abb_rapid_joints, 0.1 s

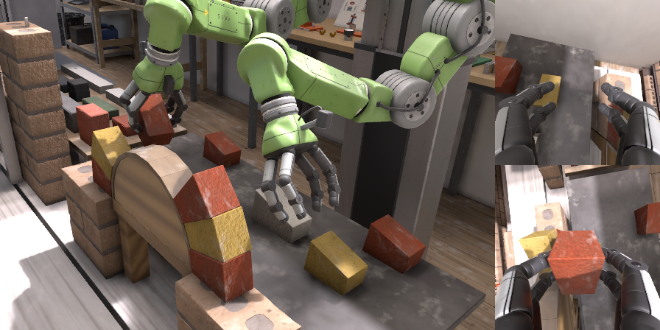R joints -15 -5 75 36 103 141 -41, 530 -175 203, 1 -37 -93, -99 10 -5, 49, tips 18 -33 146, 18 32 146, -18 32 146, -18 -33 146. L joints -19 -5 31 89 25 -154 -105, 465 217 161, 9 58 -81, 98 8 17, 70, tips 18 43 147, 18 -43 146, -18 -43 146, -18 43 146. Torso joints 692. Base. Camera 958 645 550, -58 -69 -44, -77 64 3
T_ROB_R: MoveAbsJ [-14.6,-5.0,75.1,36.0,102.6,141.3,-41.1], vmax, fine, tool0;
T_ROB_R: g_MoveTo 49.0;
T_ROB_R: Set_thumb [18.1,-32.8,145.7];
T_ROB_R: Set_index [18.4,32.2,145.9];
T_ROB_R: Set_middle [-18.4,32.3,146.0];
T_ROB_R: Set_ring [-18.4,-32.7,145.9];
T_ROB_L: MoveAbsJ [-19.3,-5.4,30.5,88.9,25.3,-153.9,-104.6], vmax, fine, tool0;
T_ROB_L: g_MoveTo 69.9;
T_ROB_L: Set_thumb [18.4,43.2,146.8];
T_ROB_L: Set_index [18.4,-42.8,146.0];
T_ROB_L: Set_middle [-18.4,-42.6,146.3];
T_ROB_L: Set_ring [-18.4,42.8,146.1];
Set_torso [691.8];
Set_base [0.0,0.0,0.0];

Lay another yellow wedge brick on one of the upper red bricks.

T_ROB_R: MoveAbsJ [-14.6,9.9,65.9,28.0,101.4,137.6,-41.9], vmax, fine, tool0;
T_ROB_R: g_MoveTo 34.4;
T_ROB_R: Set_thumb [18.2,-0.3,133.3];
T_ROB_R: Set_index [18.4,-13.4,124.3];
T_ROB_R: Set_middle [-18.4,-12.3,125.3];
T_ROB_R: Set_ring [-18.4,12.8,124.4];
T_ROB_L: MoveAbsJ [-21.1,-11.5,31.7,89.6,29.8,-155.9,-103.0], vmax, fine, tool0;
T_ROB_L: g_MoveTo 70.3;
T_ROB_L: Set_index [18.4,-43.8,146.1];
T_ROB_L: Set_middle [-18.4,-42.9,146.3];
T_ROB_L: Set_ring [-18.4,43.8,146.1];
Set_base [0.1,0.0,0.0];
